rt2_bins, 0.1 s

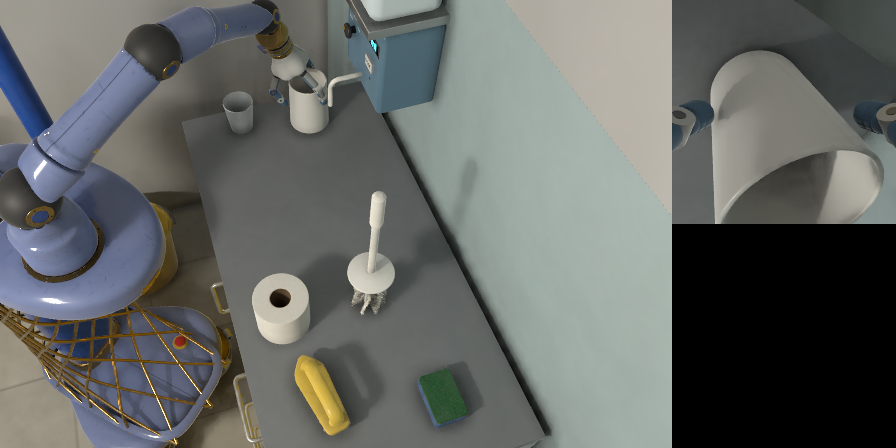R 267 635 101, 25 24 -94, 68 65 34, 103, tips 0 -59 146, 51 30 147, -51 30 147. Camera 831 -326 1161, -25 50 -83, 89 45 0

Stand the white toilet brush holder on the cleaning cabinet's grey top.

0 128 128 128 128 128 128 100 128 129 128 125 126 128 130 126 128
